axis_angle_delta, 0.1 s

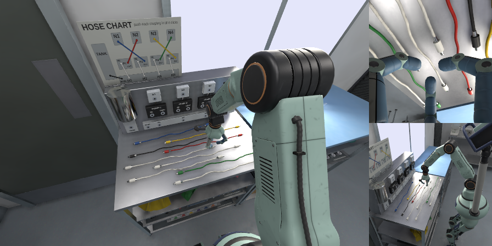R 458 -86 74, -1 -10 -99, 59 -80 8, 29, tips 0 -24 133, 19 11 133, -18 11 132. Base. Head -15 45. Camera 50 189 696, 68 -18 -71, -26 -97 0

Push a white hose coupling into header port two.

position: 0.3 0.2 -1.4; rotation: -0.06 -0.23 -0.97 2.1; gripper: 2.9; thumb: 0.0 0.2 0.0; index: 0.1 0.0 0.0; middle: -0.1 0.0 0.0
head: -0.1 0.0
